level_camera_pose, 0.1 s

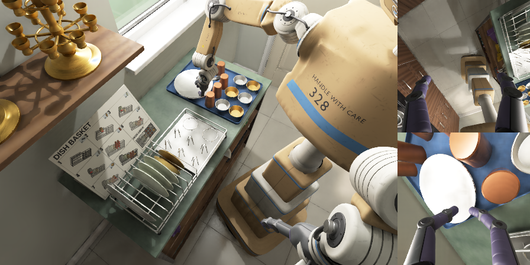R 7 920 851, -17 90 41, 22 44 -87, 19, tips 0 -18 146, 0 18 146. L 189 510 30, 0 100 0, -55 0 84, 126, tips 0 75 146, 0 -74 147. Base. Camera 1848, 1 85 53, 100 -1 0
R502730463483590541522544413019t500500500i500500500 L547628257500600500445500584126t500500500i500500500 B500500500

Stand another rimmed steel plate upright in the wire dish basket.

R501733462i500499500 L547627257500600500445500584126
